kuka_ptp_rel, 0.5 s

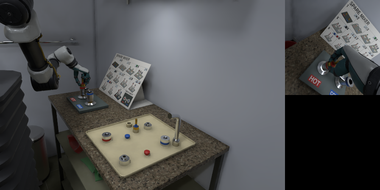R joints 28 6 72 -27 -81 61, 552 -368 115, 1 0 -100, 46 -89 1, 17, tips 13 31 123, 23 59 124, 6 67 125, -10 43 56, -22 42 51. Torso joints 460. Base. Camera -697 -352 512, 89 -30 -36, -30 -95 5

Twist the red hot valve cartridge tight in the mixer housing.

PTP_REL {A1 0.02, A2 0.01, A3 -0.08, A4 0.07, A5 0.16, A6 -0.17}
GRIP(28.9)
SET_thumb({thumb_x -8.2, thumb_y -26.0, thumb_z 6.3})
SET_index({index_x 1.1, index_y 11.9, index_z 1.7})
SET_middle({middle_x 0.3, middle_y 24.5, middle_z 7.6})
SET_ring({ring_x 0.1, ring_y -0.6, ring_z 1.1})
